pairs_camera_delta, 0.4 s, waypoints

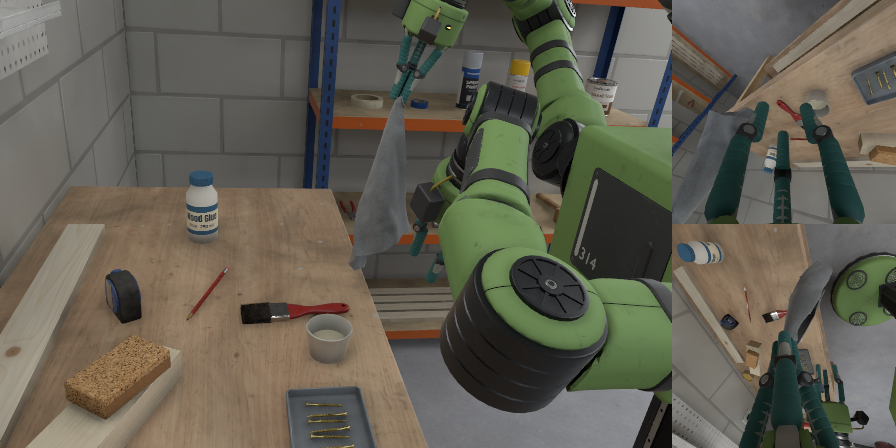R 99 -202 886, -37 81 45, 87 13 48, 4. L 128 46 759, -19 68 71, -12 70 -71, 40. Camera 538, 7 -90 -43

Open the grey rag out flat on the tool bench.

R: position x=+0 y=+0 z=+0 rotation rx=+0.0 ry=+0.1 rz=+0.1 grip=+2
